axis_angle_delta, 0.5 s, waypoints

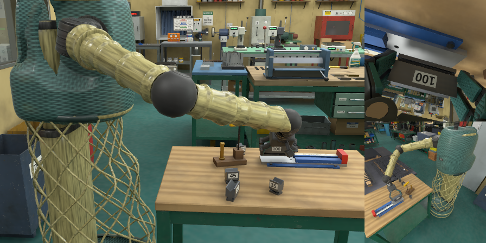R 778 -57 55, -6 70 -71, -100 -8 0, 100. Base. Camera 632 -1389 563, -16 94 -29, 99 17 -1

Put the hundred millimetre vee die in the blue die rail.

position: 0.0 0.1 -0.9; rotation: 0.04 -1.00 0.01 0.5; gripper: 9.0
base: 0.0 0.0 0.0
